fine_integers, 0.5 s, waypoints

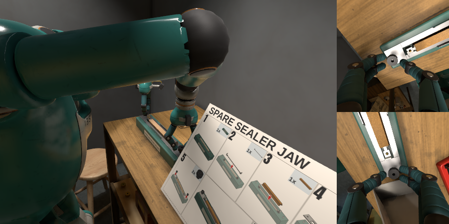R 435 -65 84, 0 0 -100, 100 -8 0, 27, tips 0 -23 145, 12 22 146, -12 22 146. L 381 244 89, 0 0 -100, -34 -94 0, 30, tips 0 24 145, 12 -23 146, -12 -23 146. Base. Camera 182 -606 486, 31 85 -42, 94 -32 5
43536,-6535,8440,23110,21273,7,2730,0,-2256,14453,1151,2186,14642,-1152,2182,14601,38062,24428,8859,-30938,5417,-13,2984,0,2371,14523,1151,-2337,14634,-1152,-2309,14638,0,0,0

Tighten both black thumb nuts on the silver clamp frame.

43639,-6638,8459,10963,29449,50,3050,0,-2408,14488,1152,2264,14675,-1151,2243,14637,38245,24446,8834,-29898,-9639,3,3024,0,2412,14532,1151,-2295,14674,-1151,-2352,14649,5,7,-6
